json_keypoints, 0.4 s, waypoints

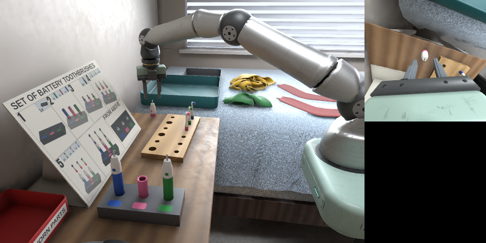R 675 -294 97, 0 0 -100, -93 -37 0, 42. Base. Camera 386 698 467, 15 -89 -43, -99 -16 -1
{"arm": {"points": [675.3, -294.5, 217.0, 704.0, -282.8, 97.0, 646.5, -305.9, 97.0]}, "base": [0.0, 0.0, 0.000]}

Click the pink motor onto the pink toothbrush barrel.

{"arm": {"points": [677.1, -293.8, 158.8, 705.9, -282.1, 38.8, 648.5, -305.2, 38.7]}, "base": [0.0, 0.2, 0.000]}
